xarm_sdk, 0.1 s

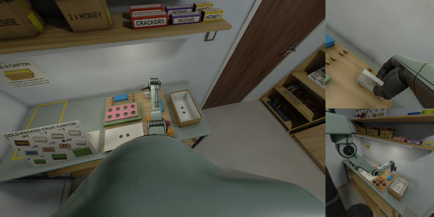R 794 -50 87, 0 0 -100, 100 1 0, 22, tips 19 36 149, 28 77 150, 5 77 150, -16 76 146. Base. Head -12 57. Camera 98 -14 871, 53 -11 -84, -20 -98 0
arm.set_servo_cartesian([793.8, -49.9, 87.5, 179.9, 0.3, 90.7])
arm.set_gripper_position(164)
arm.move_thumb(19.2, 35.9, 148.9)
arm.move_index(27.5, 76.9, 150.1)
arm.move_middle(5.1, 77.5, 149.6)
arm.move_ring(-16.5, 76.4, 145.9)
base.move(0.0, 0.0, 0.0)
head.move(-11.6, 57.3)

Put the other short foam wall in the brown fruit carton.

arm.set_gripper_position(106)
arm.move_thumb(19.2, 39.9, 148.9)
arm.move_index(27.5, 71.9, 150.1)
arm.move_middle(5.1, 72.5, 149.6)
arm.move_ring(-16.5, 71.4, 145.9)
base.move(0.2, 0.0, 0.0)
head.move(-11.7, 57.2)
